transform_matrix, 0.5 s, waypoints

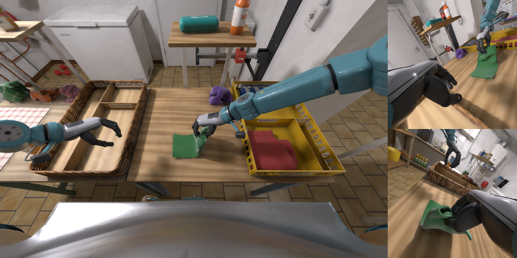R 399 -30 103, -15 22 -96, 30 94 17, 4, tips 18 38 123, 20 57 124, 5 58 123. L 353 294 162, -2 -40 -92, -84 50 -20, 25, tips 15 -27 124, 21 -67 126, 4 -67 126. Base. Head 0 57. Camera 127 0 582, 54 0 -84, 0 -100 0
right matrix: -0.943 0.296 -0.154 0.399 0.259 0.941 0.219 -0.030 0.209 0.166 -0.964 0.103; gripper: 0.004; thumb: 0.018 0.038 0.123; index: 0.020 0.057 0.124; middle: 0.005 0.058 0.123
left matrix: -0.535 -0.844 -0.016 0.353 -0.771 0.497 -0.398 0.294 0.344 -0.201 -0.917 0.162; gripper: 0.025; thumb: 0.015 -0.027 0.124; index: 0.021 -0.067 0.126; middle: 0.004 -0.067 0.126
base: 0.000 0.000 0.000
head: 0.001 1.000

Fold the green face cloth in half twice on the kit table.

right matrix: -0.984 0.153 -0.088 0.400 0.142 0.983 0.116 -0.028 0.104 0.101 -0.989 0.107; gripper: 0.000; thumb: 0.017 0.049 0.119; index: 0.020 0.051 0.122; middle: 0.005 0.056 0.123
left matrix: -0.536 -0.844 -0.017 0.353 -0.771 0.497 -0.398 0.295 0.344 -0.200 -0.917 0.162; gripper: 0.024; thumb: 0.015 -0.028 0.124; middle: 0.004 -0.066 0.125
